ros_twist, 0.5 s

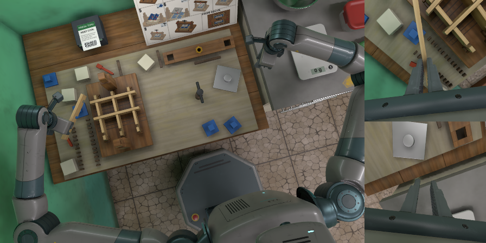R 594 -240 142, 0 -1 -100, 84 -54 0, 24. L 576 543 146, 1 1 -100, -64 -77 -2, 9. Base. Camera 358 155 1199, 9 -3 -100, -30 -95 0

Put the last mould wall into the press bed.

right_twist: {linear: {x: 0.000, y: 0.000, z: 0.000}, angular: {x: 0.00, y: 0.00, z: 0.00}}
right_gripper: {position: 0.024}
left_twist: {linear: {x: -0.100, y: -0.203, z: 0.017}, angular: {x: 0.01, y: 0.00, z: -1.37}}
left_gripper: {position: 0.000}
cmd_vel: {linear: {x: 0.000, y: 0.000}, angular: {z: 0.000}}
